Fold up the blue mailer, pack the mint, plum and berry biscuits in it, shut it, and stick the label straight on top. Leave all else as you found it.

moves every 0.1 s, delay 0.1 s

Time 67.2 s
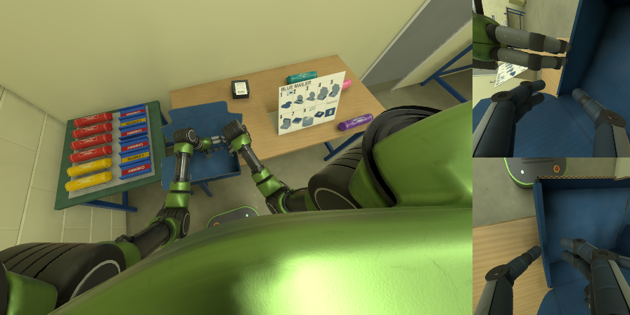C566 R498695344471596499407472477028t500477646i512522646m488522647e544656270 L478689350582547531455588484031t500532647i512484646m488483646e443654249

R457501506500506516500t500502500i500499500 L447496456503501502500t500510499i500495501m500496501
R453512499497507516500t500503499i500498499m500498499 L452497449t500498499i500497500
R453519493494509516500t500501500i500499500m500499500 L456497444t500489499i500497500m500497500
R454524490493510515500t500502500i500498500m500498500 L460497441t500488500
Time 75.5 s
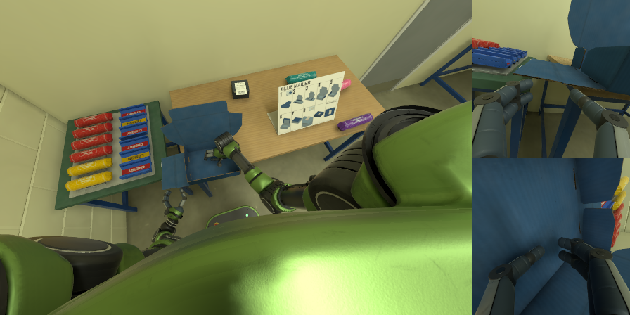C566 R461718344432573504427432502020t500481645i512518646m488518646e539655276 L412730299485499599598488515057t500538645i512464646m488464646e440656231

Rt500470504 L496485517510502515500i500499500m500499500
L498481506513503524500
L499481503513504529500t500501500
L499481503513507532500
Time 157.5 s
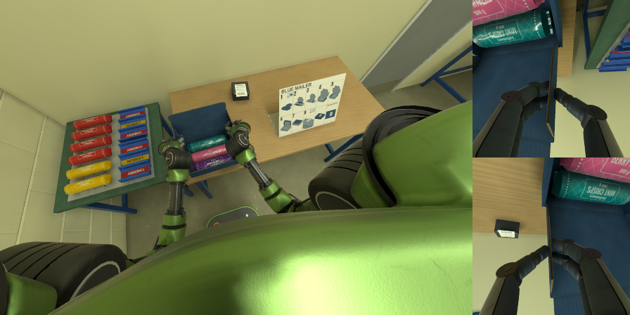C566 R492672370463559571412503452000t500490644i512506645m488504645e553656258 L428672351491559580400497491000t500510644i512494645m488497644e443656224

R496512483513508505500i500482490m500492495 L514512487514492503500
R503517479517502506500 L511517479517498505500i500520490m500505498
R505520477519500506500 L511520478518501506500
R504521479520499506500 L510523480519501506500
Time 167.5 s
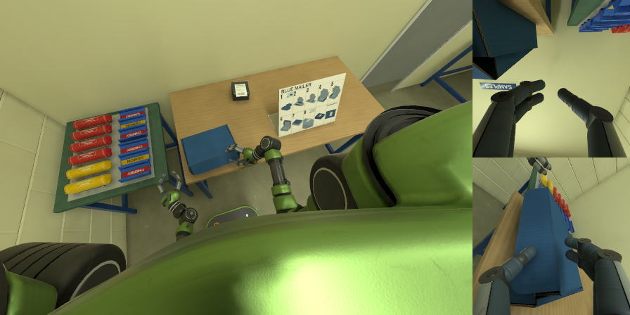C566 R491695338407532521483416552046t500467646i512529647m488530647e551656251 L416692310480492598403489479020t500519645i512482647m488482647e443648190

R499500494t500502500 B505497500
R498500492 B507496500
R497500490t500503500 B509494501
R497500487t500503500 B511493501
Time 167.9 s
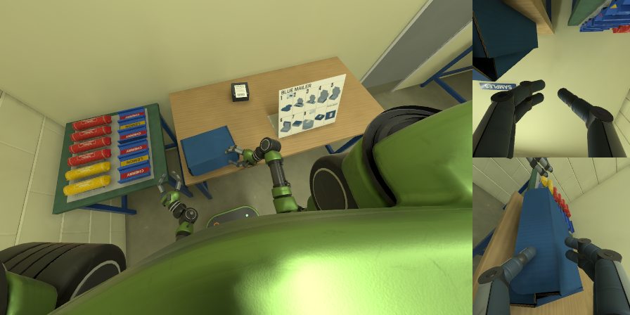C566 R491695336407532521483416552045t500467646i512529647m488530647e551655249 L416692310480492598403489479020t500519645i512482647m488482647e443648190

R496500485t500503500 B512492500
R496500484t500503500 B513492500
R496500483 B514492501
R496500483 B514492501
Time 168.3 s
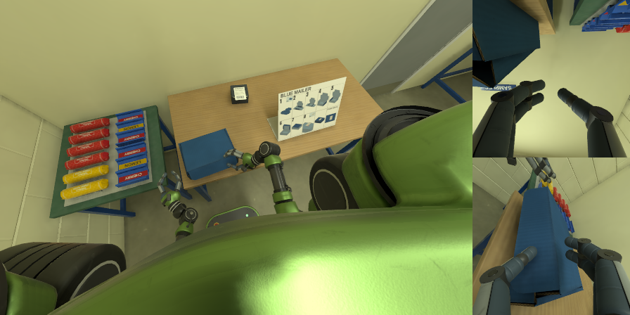C566 R489695330407532521483416552043t500469646i512529647m488530647e552654243 L416692310480492598403489479020t500519645i512482647m488482647e443648190

R495500483 B513492500
R495500483 B512492500
R496500484 B511493501
R497500486 B510494501
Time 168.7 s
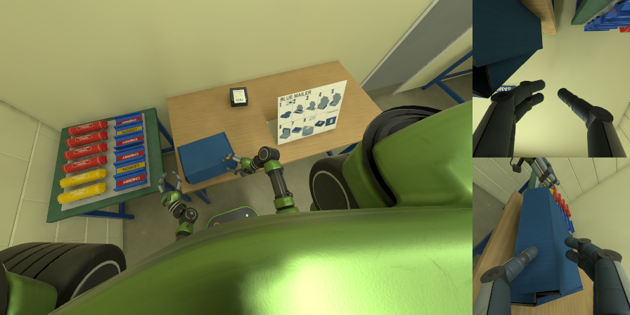C566 R488695324407532521483416552042t500470646i512529647m488530647e554653238 L416692310480492598403489479020t500519645i512482647m488482647e443648189

R497500488t500501499 B508495500
R497500491 B506496500
R498500494 B504498500
Rt500499500
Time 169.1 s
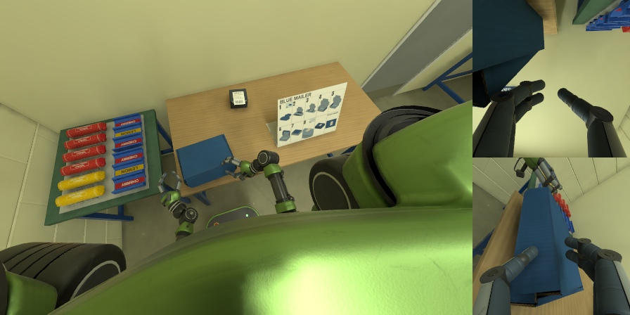C566 R487695320407532521483416552042t500471645i512529647m488530647e556652235 L416692310480492598403489479020t500519645i512482647m488482647e443648189

hold
hold
Rt500499501
R500500500
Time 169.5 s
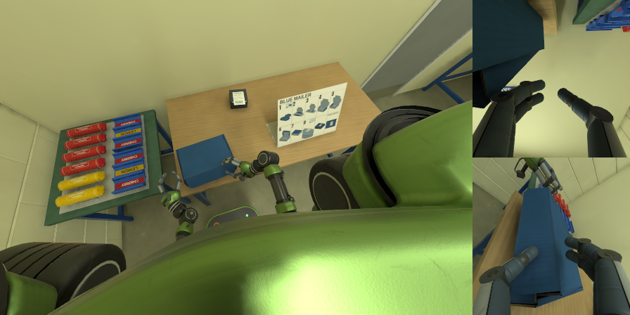C566 R487695320407532521483416552042t500471645i512529647m488530647e556652235 L416692310480492598403489479020t500519645i512482647m488482647e443648190

Rt500498501
L498495505492500495500
L496488511482500488500
L500483521473500483500
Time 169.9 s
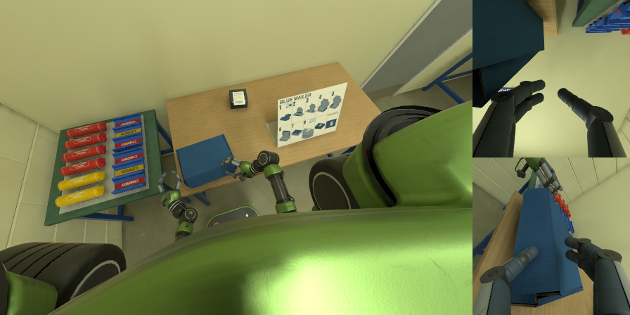C566 R487695320407532521483416552043t500470646i512529647m488530647e556652235 L415691311479501598402492479020t500519645i512482647m488482647e443646187

L510483531469502482500
L521487541468503483500
Rt500498500 L529492549466504484500
L534498554465504484500
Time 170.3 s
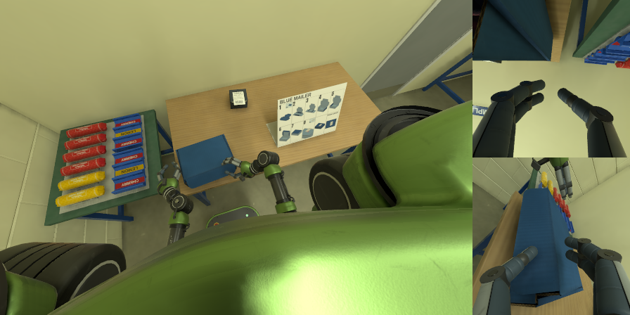C566 R487695320407532521483416552043t500470646i512529647m488530647e556652235 L419687324484540590402505481020t500519645i512482647m488482647e442649192

L538502558464505485500
L540505560464504486500
L539506561464503487500
L537508562464502487500
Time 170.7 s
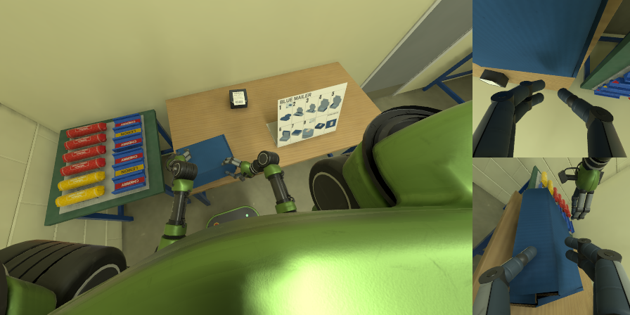C566 R487695320407532521483416552044t500468645i512529647m488530647e556652235 L434690346498578563403514480020t500519645i512482647m488482647e443656224

L534509563465501487500
Rt500500501 L529511561466499487500
L523511557468497488500
Rt500501500 L517514550471496488500
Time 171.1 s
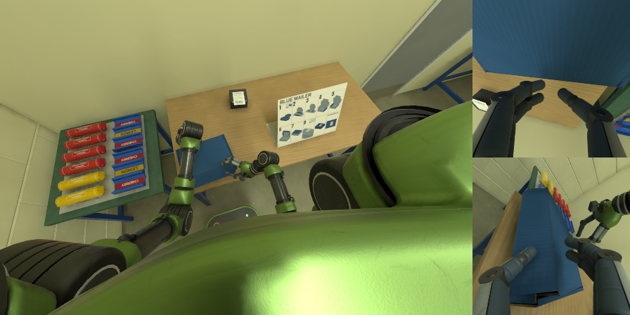C566 R487695320407532521483416552044t500468646i512529647m488530647e556652234 L443695363509594532406519473020t500519645i512482647m488482647e447649265

L511520541475496489500
Rt500502500 L506527527481497492500
Rt500502500 L503534511489498495500
L504534496
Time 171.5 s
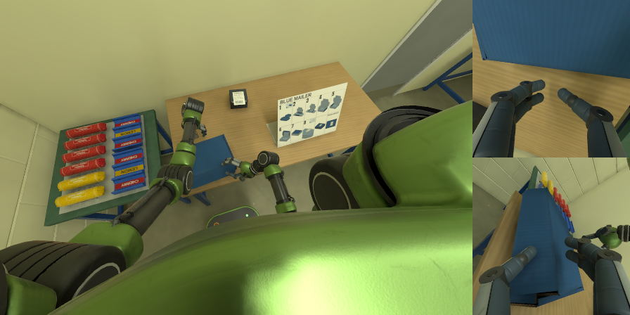C566 R487695319407532520483416552044t500468646i512529647m488530647e556652233 L447705374519598508409521464020t500519645i512482647m488482647e447634289

L504526488
Rt500502499 L504514488
Rt500502499 L502505492
Rt500502499 L501502496
